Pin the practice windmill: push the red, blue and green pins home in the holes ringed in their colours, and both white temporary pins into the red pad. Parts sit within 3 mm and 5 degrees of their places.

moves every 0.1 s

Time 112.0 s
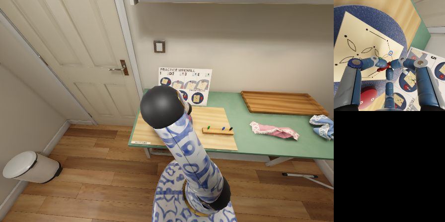C550 R507661371469583546514456589011t500485633i510505632m488508633e501550291 E500550

R498503493494496494500
R499503493494496494500i499500500
R499503494493495494500
R499503494493495494500
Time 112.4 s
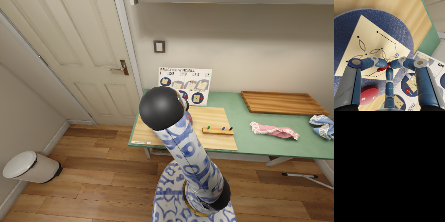C550 R506662368473590536505464593010t500485633i509505632m488508633e501550290 E500550

R498503495494496494500
R498504494494496495500
R498503495494496495500i501500500
R499503495494496495500
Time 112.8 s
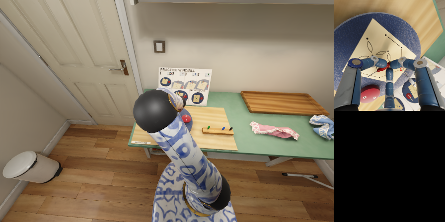C550 R506664366479594526496473596010t500485633i509505632m488508633e497552290 E500550

R499503496494496495500
R500503497495496495500
R499503497495496495500
R499503497494496495500i499500500
